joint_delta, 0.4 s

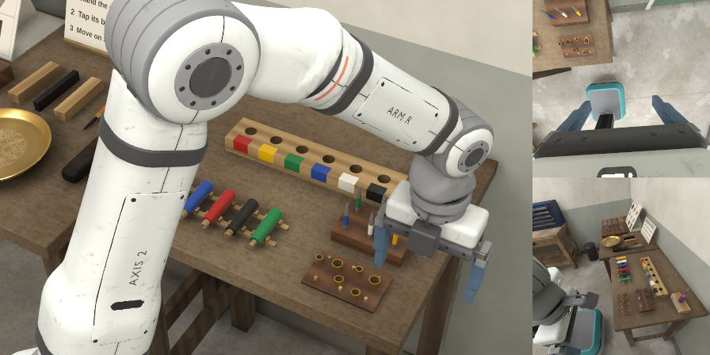R joints 30 15 117 0 48 -30, 437 -224 251, 0 0 -100, 0 -100 0, 110. Torso joints 544. Base. Camera -246 -393 1039, 63 37 -68, 50 -87 -1

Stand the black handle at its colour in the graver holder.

R497502498499500504500 B503498626
